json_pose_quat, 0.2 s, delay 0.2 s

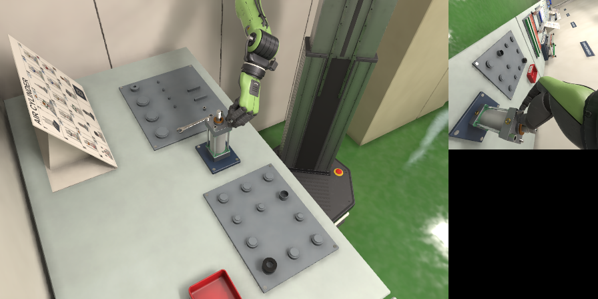R 380 -372 159, 15 -59 -79, 92 37 -10, 0, tips 15 36 123, 17 57 125, 7 44 70, -10 41 62. Base. Camera 1085 -334 881, -64 -5 -77, -11 99 3
{"arm": {"position": [0.380, -0.372, 0.159], "rotation": [0.236, 0.519, 0.792, -0.219], "gripper": 0.000, "thumb": [0.015, 0.036, 0.123], "index": [0.017, 0.057, 0.125], "middle": [0.007, 0.044, 0.070], "ring": [-0.010, 0.041, 0.062]}, "base": [0.000, 0.000, 0.000]}

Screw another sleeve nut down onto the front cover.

{"arm": {"position": [0.381, -0.373, 0.159], "rotation": [0.186, 0.607, 0.747, -0.196], "thumb": [0.016, 0.048, 0.120], "index": [0.017, 0.047, 0.122], "middle": [0.006, 0.044, 0.066], "ring": [-0.010, 0.042, 0.058]}}
